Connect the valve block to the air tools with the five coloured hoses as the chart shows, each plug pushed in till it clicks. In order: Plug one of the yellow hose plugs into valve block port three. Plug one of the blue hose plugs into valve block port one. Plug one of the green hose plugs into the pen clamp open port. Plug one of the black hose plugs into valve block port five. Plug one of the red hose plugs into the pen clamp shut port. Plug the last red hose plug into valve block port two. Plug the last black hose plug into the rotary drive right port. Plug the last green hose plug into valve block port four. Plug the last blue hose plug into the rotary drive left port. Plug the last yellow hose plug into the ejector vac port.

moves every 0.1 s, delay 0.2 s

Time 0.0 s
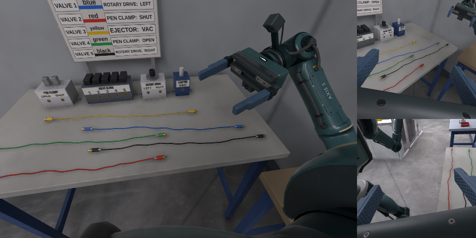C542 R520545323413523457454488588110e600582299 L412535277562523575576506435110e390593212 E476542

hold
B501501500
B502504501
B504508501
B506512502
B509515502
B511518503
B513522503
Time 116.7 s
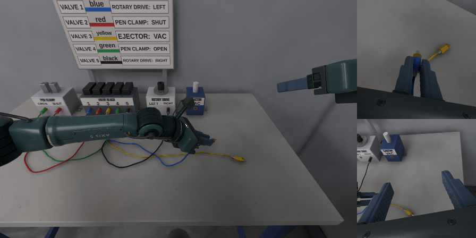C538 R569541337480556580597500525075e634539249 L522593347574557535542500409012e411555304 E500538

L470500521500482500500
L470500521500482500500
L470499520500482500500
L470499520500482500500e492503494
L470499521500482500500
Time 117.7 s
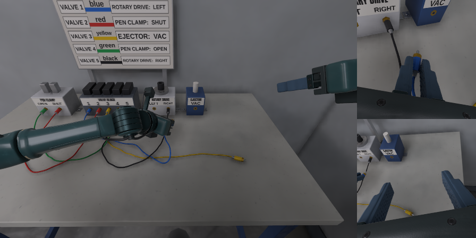C538 R569541337480556580597500525075e634539249 L490591369536558573590500456012e401561297 E500538

L479500513500482500500e506500504
L483501513500483500500
L483505521500484501500
L482510529500486501500
L488511528500489500500
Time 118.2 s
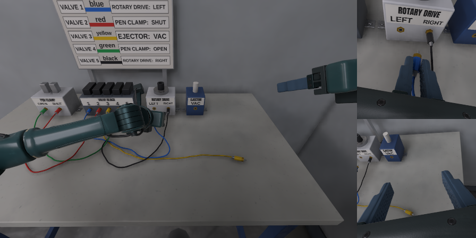C538 R569541337480556580597500525075e634539249 L478592378511558581599500487012e405563299 E500538

L494509521500492500500
L499505511500495500500
hold
hold
hold
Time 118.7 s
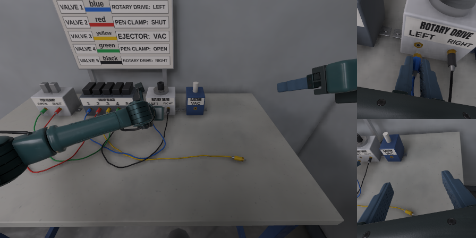C538 R569541337480556580597500525075e634539249 L475596387500558581600500500012e411565301 E500538

L499500501
L498500504
L498500506
L500500506
L501500505
L500500506
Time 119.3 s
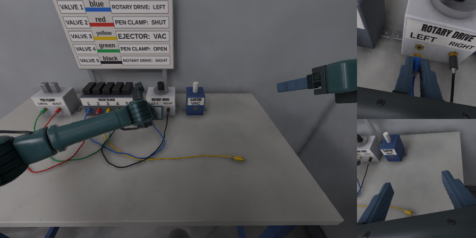C538 R569541337480556580597500525075e634539249 L474596388500558581600500500012e412564302 E500538

L500500506
L499500506501500500500
L499500507
L499499509
L499499510
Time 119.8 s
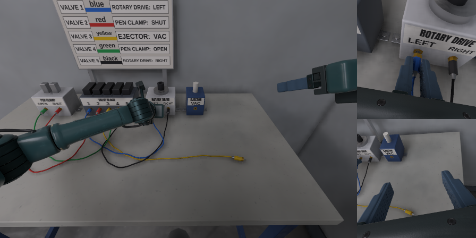C538 R569541337480556580597500525075e634539249 L474596391501558581600500499012e413564302 E500538

L499499511
L499499510
L500500501501500500500
hold
hold
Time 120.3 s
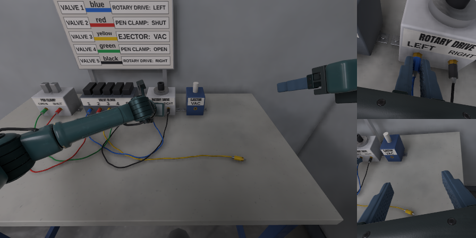C538 R569541337480556580597500525075e634539249 L474596392500559581600500499012e414564303 E500538

hold
hold
hold
L500500500501500500500
L499500498
hold
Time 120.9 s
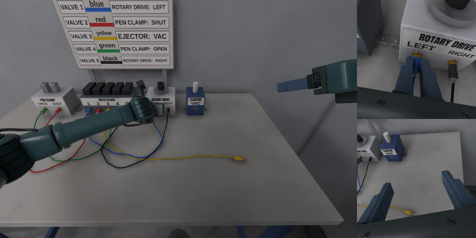C538 R569541337480556580597500525075e634539249 L474596392500558582600500500012e413564303 E500538

hold
L500499500500500500500
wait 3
L500500499500500500515
hold
hold
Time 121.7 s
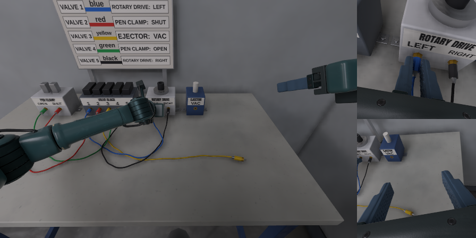C538 R569541337480556580597500525075e634539249 L474596392501558582600500499012e413565302 E500538

L500500500
L500500499
L501494490500502500500
L503487479500506500500
L511483468500509500500
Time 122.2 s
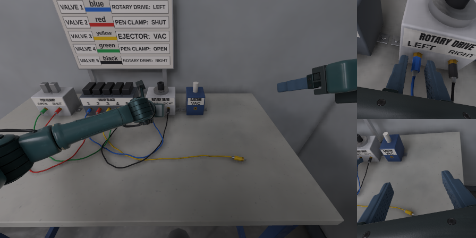C538 R569541337480556580597500525075e634539249 L474596391501558582600500499027e412564302 E500538

L520484463500511500500
L522490470500513500500
L518496482500516500500
L514500490499518500500
L511500493500518500500
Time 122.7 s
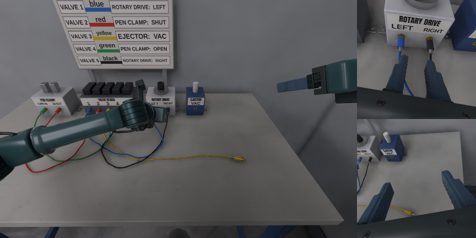C538 R569541337480556580597500525075e634539249 L482589376517557580598500480027e405563299 E500538

L514500492500518499500
L517501490500518499500e493492498
L520502488500518499500
L522503486500518500500
L523503485500518500500
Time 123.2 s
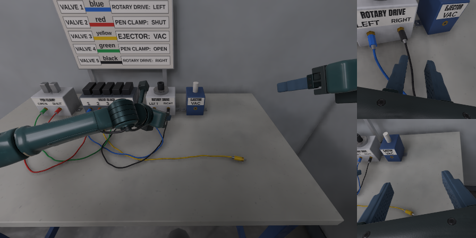C538 R569541337480556580597500525075e634539249 L490589371543557570586500448027e400559297 E500538

L523503485500518500500
L523503486500518500500
L523502485500518500500
L523502485500518499500
L522502485500518499500
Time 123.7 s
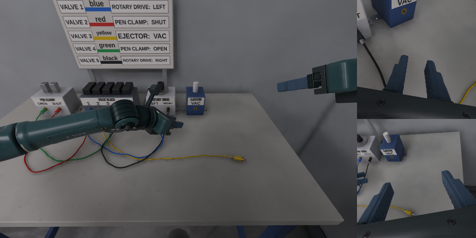C538 R569541337480556580597500525075e634539249 L503591363563557552563500423027e402556299 E500538

L522503485500517500500
L522503485500517500500
L522503485500518500500
L522502485500518500500
L521502484500518500500
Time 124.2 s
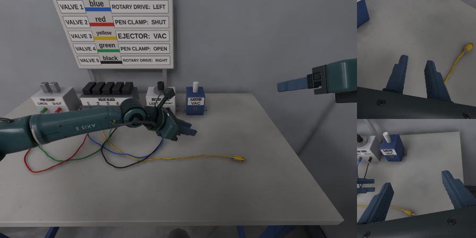C538 R569541337480556580597500525075e634539249 L515592355577557528535499406027e408556303 E500538

L521502484500518500500
L521503484501518500500
L521503484501518500500
L521503485500518500500
L520502485500518500500
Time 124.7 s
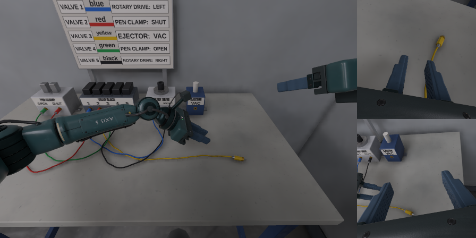C538 R569541337480556580597500525075e634539249 L526593346582557501502499400027e419562305 E500538

L517502487500515500500
L513501490500511500500
L507501494500506500500
hold
hold
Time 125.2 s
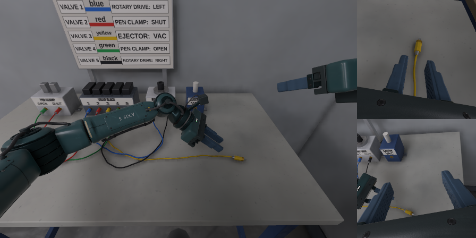C538 R569541337480556580597500525075e634539249 L535594339580556479475499403027e430564308 E500538

L509506498
L520511496501500500500
L526515494
L525516494
L520515495
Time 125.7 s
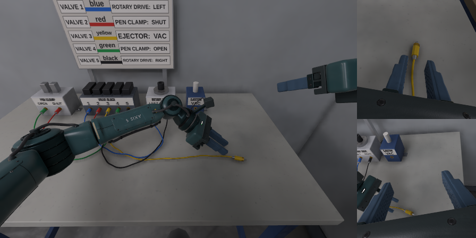C538 R569541337480556580597500525075e634539249 L541597338580557478474500403027e436566308 E500538

L514512497
L507508498
L502503499500500499500
hold
L500500501500500500473
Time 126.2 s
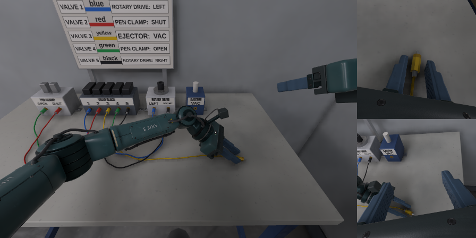C538 R569541337480556580597500525075e634539249 L549604336580557478474500403027e442569307 E500538

hold
L500500500
hold
hold
hold
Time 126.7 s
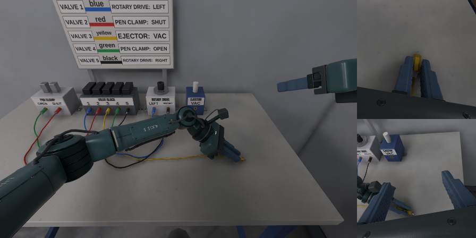C538 R569541337480556580597500525075e634539249 L549604336580556478474500403012e442569307 E500538

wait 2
L498486503500494500500
L496472508500488500500
L492472514500485500500e479476506
L489481518500483499500
L490490517500481499500
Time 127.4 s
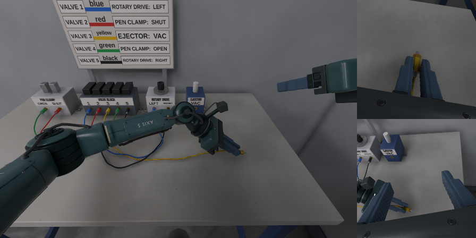C538 R569541337480556580597500525075e634539249 L547595339582557490488500401012e436563309 E500538

L493497512500481500500
L495499510500482500500
L494499510499482500500
L492499512499481500500
L490499515499481500500
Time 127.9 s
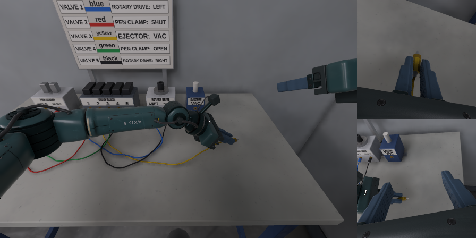C538 R569541337480556580597500525075e634539249 L543593347580556519523501403012e429551310 E500538

L489499517499482500500
L488500518500481500500
L487499519500480500500
L487498519500481500500
L487498519500481500500
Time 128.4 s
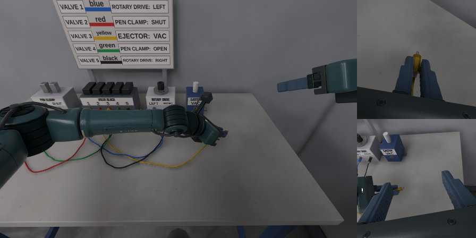C538 R569541337480556580597500525075e634539249 L537592356569556546555500417012e427554310 E500538

L487499518500481500500
L486500518500481500500e508507500
L486499518501481500500e507505500
L487499517500481500500e511504501
L487500516500481500500
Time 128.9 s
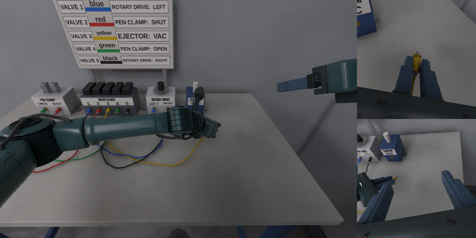C538 R569541337480556580597500525075e634539249 L529591366549556567581500441012e430559309 E500538

L488499513500481500500
L491500510500481501500
L493500508500481501500e520499502
L492502510500482500500e520486505
L488506522500484500500e517477506
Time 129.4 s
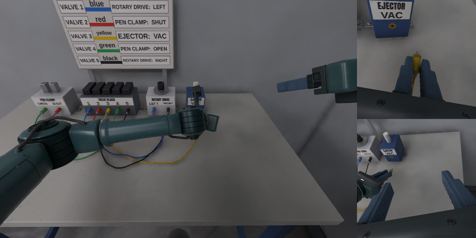C538 R569541337480556580597500525075e634539249 L524591372522556579596500473012e438561310 E500538

L485509533500485501500e520477505
L489511531500487500500e522482503
L495509523500491500500e521489501
L499505512500495500500e514495500
L500501504
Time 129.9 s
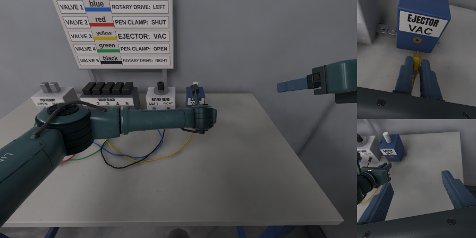C538 R569541337480556580597500525075e634539249 L518596385501556583600500498012e449551311 E500538

hold
hold
hold
L500500502
L501500505
L501500506
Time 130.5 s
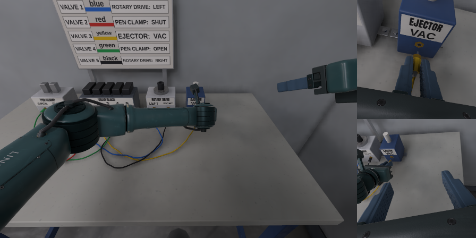C538 R569541337480556580597500525075e634539249 L518596386500556583600500500012e450551311 E500538

L500500505
L500499505
L500499505
L500500505
L500500505
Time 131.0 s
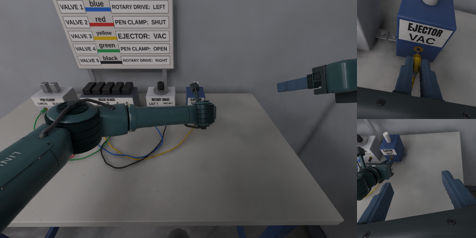C538 R569541337480556580597500525075e634539249 L518596389500556583600500500012e452551311 E500538

L500500506
L500500507
L500500508
L500500509
L500500510
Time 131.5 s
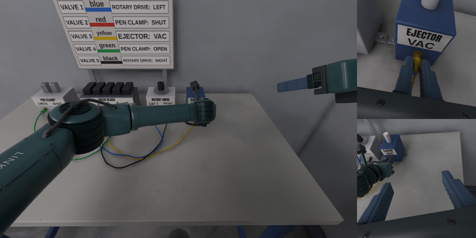C538 R569541337480556580597500525075e634539249 L519596391500557582600500500012e453551311 E500538

L500500510
L500500501500500500500
hold
hold
L500500501501501500500
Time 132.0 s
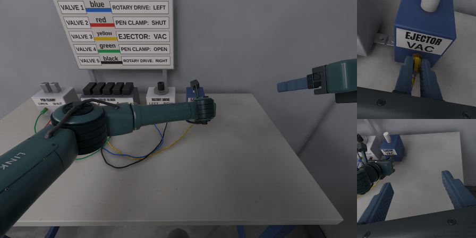C538 R569541337480556580597500525075e634539249 L518595392500557582600500500012e454551311 E500538

hold
hold
L500500499501500500500
L500500498
hold
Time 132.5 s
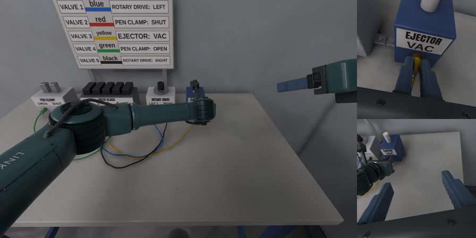C538 R569541337480556580597500525075e634539249 L518596392500557582600500500012e453551311 E500538

hold
L500500500
hold
hold
hold
L500500499500500500515
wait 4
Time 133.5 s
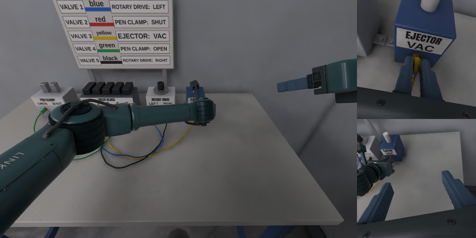C538 R569541337480556580597500525075e634539249 L518596392500556583600500500012e453551311 E500538

hold
hold
hold
L500497497
L500491487
L500484477
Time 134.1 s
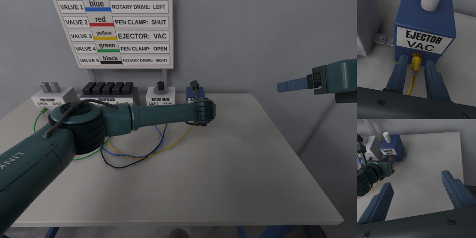C538 R569541337480556580597500525075e634539249 L518596391500556583600500500027e453551311 E500538

L499476471
L500469469
L500463471
L499460476500499500540
L499458481500499500540
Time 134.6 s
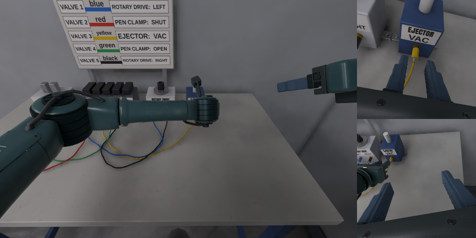C538 R569541337480556580597500525075e634539249 L519584378501556583600500499027e446544312 E500538

L500460485499500500540
L500468489499500500534
L500479493
L500490496
hold
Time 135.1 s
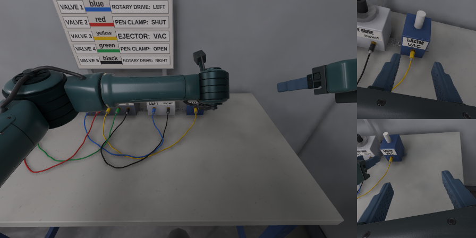C538 R569541337480556580597500525075e634539249 L518563369500556583600500500063e444535312 E500538

hold
hold
hold
hold
hold
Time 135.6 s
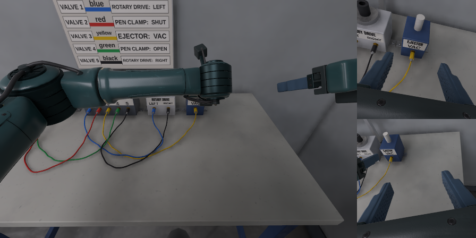C538 R569541337480556580597500525075e634539249 L518563368500556583600500500070e444534312 E500538

hold
hold
hold
hold
hold
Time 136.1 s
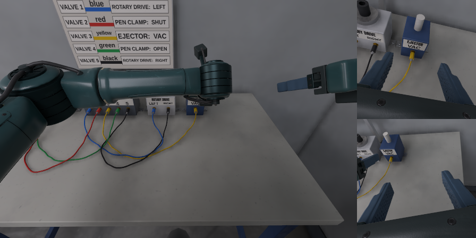C538 R569541337480556580597500525075e634539249 L518563368500556583600500500070e444534312 E500538

done
